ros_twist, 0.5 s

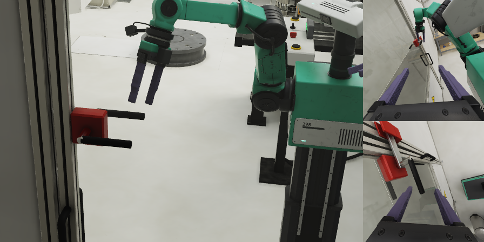R 397 -508 1435, 35 -20 -91, -81 42 -41, 60. L 267 14 1503, 26 -92 -29, -93 -16 -33, 80. Camera 1711 -225 2073, -88 -12 -46, -15 99 3

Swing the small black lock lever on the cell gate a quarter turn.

right_twist: {linear: {x: 0.045, y: -0.040, z: -0.061}, angular: {x: -0.23, y: -0.13, z: 0.64}}
right_gripper: {position: 0.060}
left_twist: {linear: {x: 0.000, y: -0.001, z: 0.000}, angular: {x: 0.00, y: 0.00, z: 0.00}}
left_gripper: {position: 0.080}
